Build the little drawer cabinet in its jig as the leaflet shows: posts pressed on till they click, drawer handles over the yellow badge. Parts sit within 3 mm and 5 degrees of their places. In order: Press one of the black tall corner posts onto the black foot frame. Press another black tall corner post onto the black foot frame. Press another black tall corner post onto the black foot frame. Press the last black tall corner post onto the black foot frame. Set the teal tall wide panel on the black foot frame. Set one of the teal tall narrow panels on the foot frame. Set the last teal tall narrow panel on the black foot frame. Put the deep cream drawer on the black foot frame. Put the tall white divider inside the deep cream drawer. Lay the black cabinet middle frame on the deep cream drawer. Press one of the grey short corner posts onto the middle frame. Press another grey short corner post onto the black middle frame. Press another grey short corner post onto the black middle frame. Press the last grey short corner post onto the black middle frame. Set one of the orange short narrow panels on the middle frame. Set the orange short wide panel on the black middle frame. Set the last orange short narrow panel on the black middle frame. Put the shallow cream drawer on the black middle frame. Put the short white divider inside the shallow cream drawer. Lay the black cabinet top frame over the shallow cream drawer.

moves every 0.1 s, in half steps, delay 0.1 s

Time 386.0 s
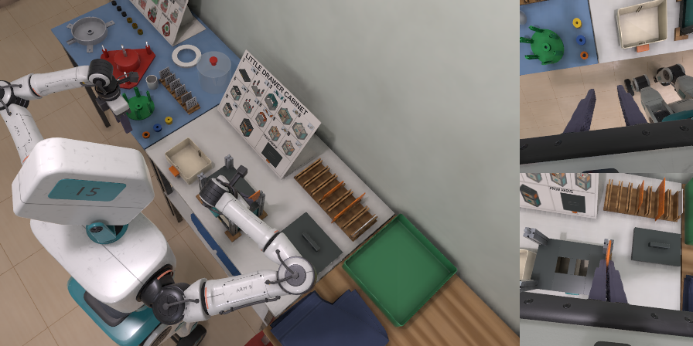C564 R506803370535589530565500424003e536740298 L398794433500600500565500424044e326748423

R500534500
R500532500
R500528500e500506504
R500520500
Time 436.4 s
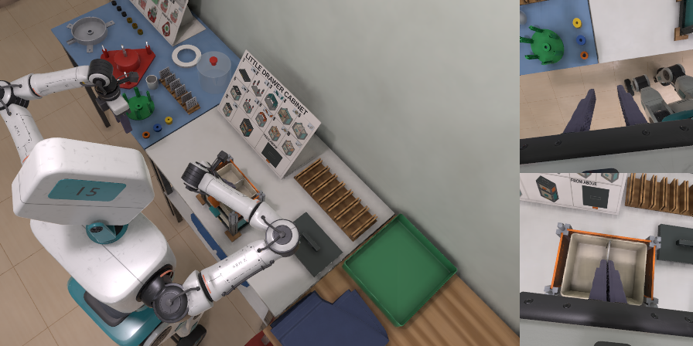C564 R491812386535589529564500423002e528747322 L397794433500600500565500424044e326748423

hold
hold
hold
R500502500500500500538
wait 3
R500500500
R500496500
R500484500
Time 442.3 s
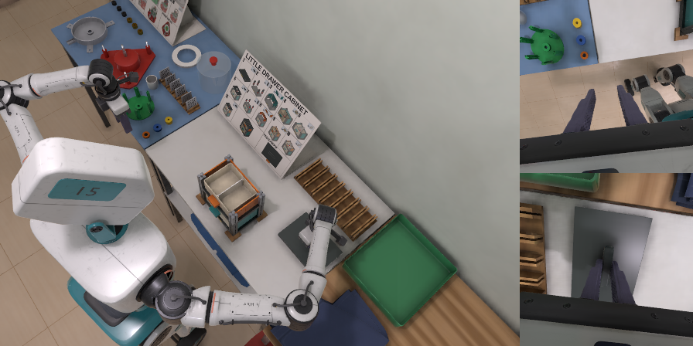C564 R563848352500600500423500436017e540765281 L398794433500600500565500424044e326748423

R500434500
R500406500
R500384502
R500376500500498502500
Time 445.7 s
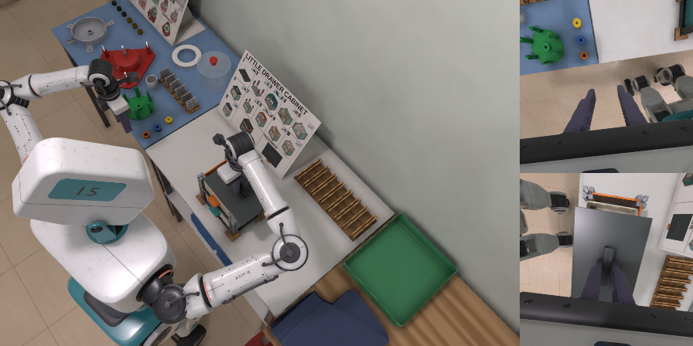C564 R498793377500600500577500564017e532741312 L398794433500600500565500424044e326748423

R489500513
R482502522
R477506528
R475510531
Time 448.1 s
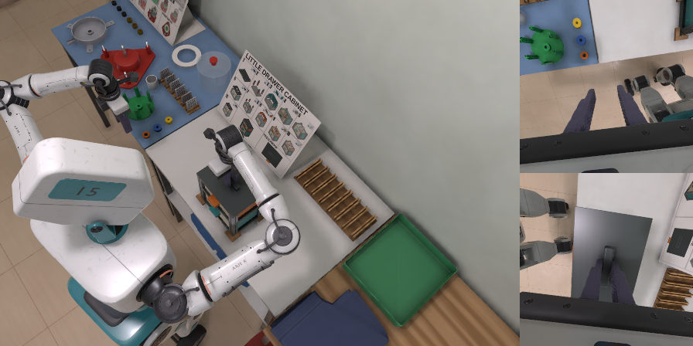C564 R491801386500600500576500565017e528744322 L398794433500600500565500424044e326748423

hold
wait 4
R500500500500500500523
hold
hold
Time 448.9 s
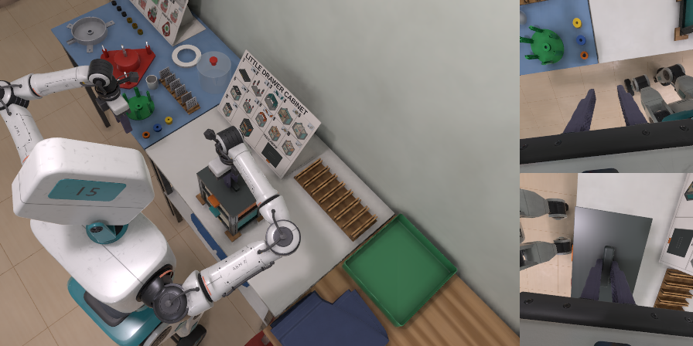C564 R491801386500600500576500565017e528744322 L397794433500600500565500424044e326748423

hold
hold
R500498500
R500486500
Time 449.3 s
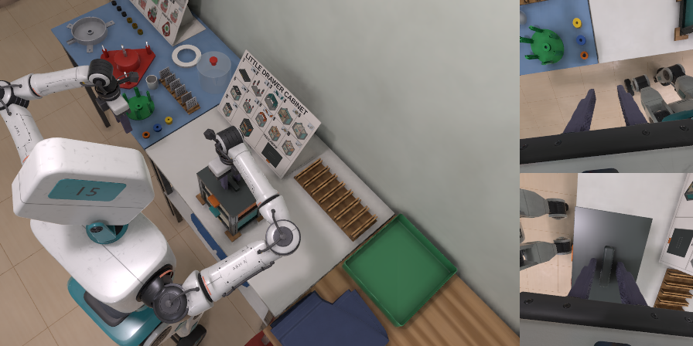C564 R491801386500600500576500565040e528744322 L398794433500600500565500424044e326748423

R502472498
R507458491
R516450478
R535462450
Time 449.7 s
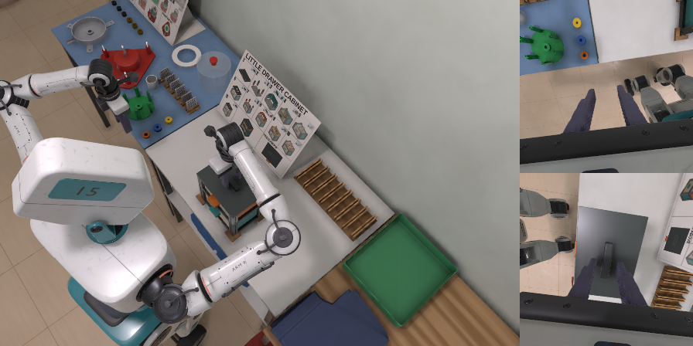C564 R492793384500600500576500565040e528741319 L397794433500600500565500424044e326748423

R555480424
R567496407e539506402
R573504401
R573508399
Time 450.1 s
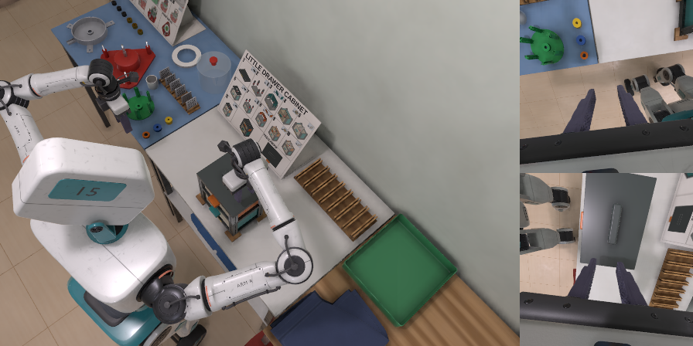C564 R504791368500600501576500565040e535741304 L398794433500600500565500424044e326748423

R572510397
R574510396
R575510398
R571510401
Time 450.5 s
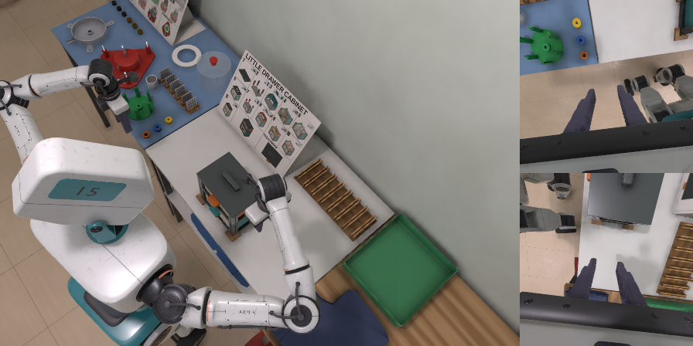C564 R523793342499600501576500565040e539749272 L398794433500600500565500424044e326748423

R567510405
R559508420498500498500
R546506437
R532504455
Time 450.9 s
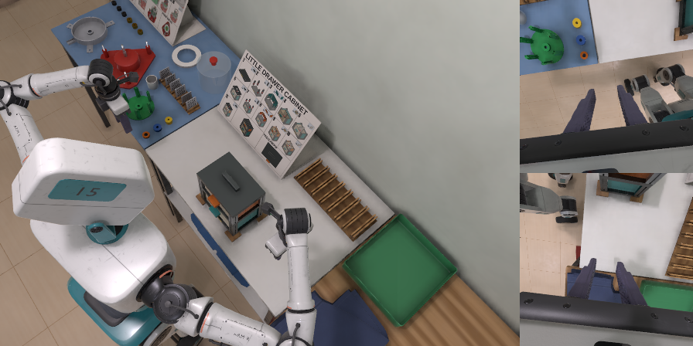C564 R534794326500600501576500565040e535753257 L398794433500600500565500424044e326748423

R521504472
R511502487
hold
hold
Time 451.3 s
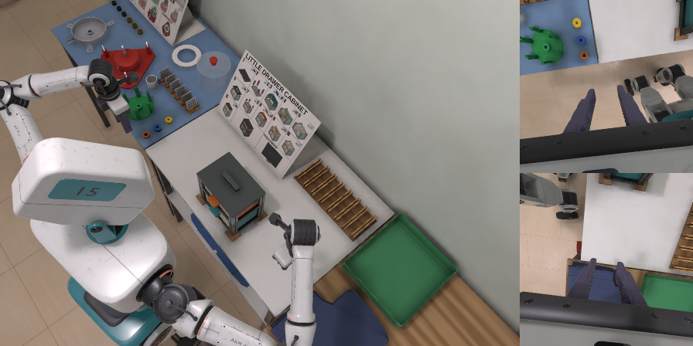C564 R538795320500600500576500565040e533755251 L398794433500600500565500424044e326748423

hold
hold
hold
hold
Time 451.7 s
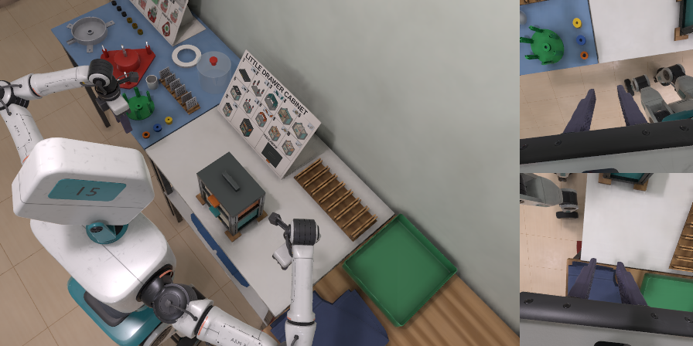C564 R538795320500600500576500565040e533755251 L398794433500600500565500424044e326748423

hold
hold
hold
hold
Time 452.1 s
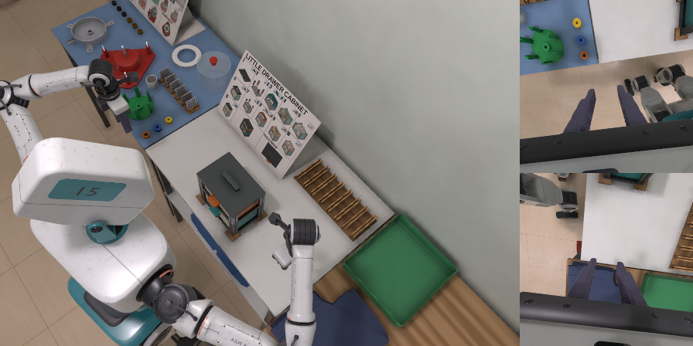C564 R538795320500600500576500565040e533755251 L398794433500600500565500424044e326748423

done
